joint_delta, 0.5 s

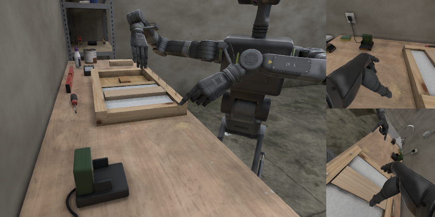R joints 107 111 -71 111 119 -90 -41, 266 -482 207, 8 -6 -99, 70 71 1, 96, tips 15 -12 123, 21 106 124, 4 106 126, -13 107 122, -28 104 102. L joints 97 18 -88 104 64 -46 90, 443 -157 149, -19 -59 -78, -94 34 -3, 72, tips 15 12 123, 15 -105 124, 6 -44 74, -10 -40 67, -21 -39 60. Torso joints 261. Camera 1122 49 426, -82 -39 -41, -44 90 3

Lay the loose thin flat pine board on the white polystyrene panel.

done
